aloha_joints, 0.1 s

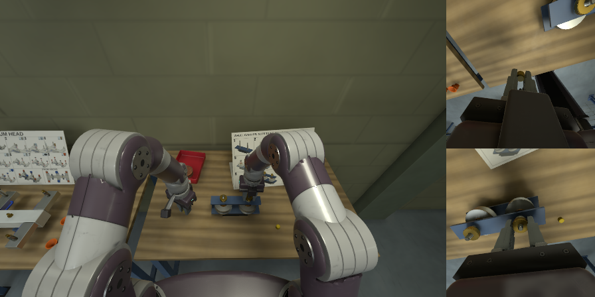R joints -10 27 33 89 0 30 -167, 452 -116 130, 1 0 -100, -4 -100 0, 30. L joints -9 9 36 108 0 27 -21, 374 141 174, 1 0 -100, -50 -87 0, 16. Torso joints 805. Base. Camera 24 0 835, 72 -1 -70, -1 -100 0
[-0.152, 0.150, 0.633, 1.884, 0.003, 0.467, -0.372, 0.17, -0.183, 0.477, 0.569, 1.558, 0.000, 0.530, -2.916, 0.32, 0.805, 0.000, 0.000, 0.000]

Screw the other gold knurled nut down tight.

[-0.152, 0.150, 0.633, 1.883, 0.003, 0.467, -0.372, 0.01, -0.182, 0.477, 0.568, 1.557, 0.005, 0.532, -2.626, 0.00, 0.805, 0.000, 0.000, 0.000]
